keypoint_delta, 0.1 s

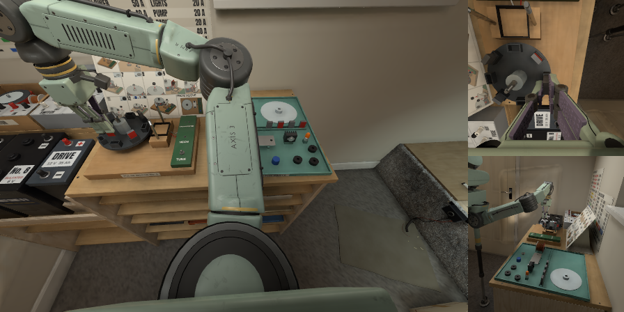R -368 315 360, 0 100 0, 7 0 -100, 9. Base. Head -3 52. Camera 467, 0 78 62, 100 0 0

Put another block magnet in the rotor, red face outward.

R495511497499499491498499509 B500500500 E501499
